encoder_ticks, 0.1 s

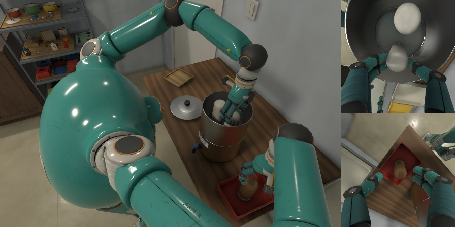R joints 92 96 -78 121 102 -81 -88, 379 -344 186, 0 0 -100, -68 73 0, 66, tips 0 -42 145, 12 41 147, -12 41 147. L joints 131 19 -97 73 -55 77 85, 429 -121 248, 0 0 -100, 98 20 0, 39, tips 0 28 145, 12 -29 146, -12 -28 146. Torso joints 468. Base. Camera 56 -470 770, 24 63 -74, 93 -38 -3
3099,3145,1159,3428,3207,1122,1046,66,0,-42,145,12,41,147,-12,41,147,3541,2267,946,2880,1419,2927,3016,39,0,28,145,12,-29,146,-12,-28,146,468,0,0,2048

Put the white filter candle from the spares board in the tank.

3098,3145,1159,3429,3207,1122,1046,66,0,-42,145,12,41,147,-12,42,147,3539,2266,945,2881,1418,2925,3017,24,0,-5,130,12,-1,137,-12,-1,136,468,0,0,2048
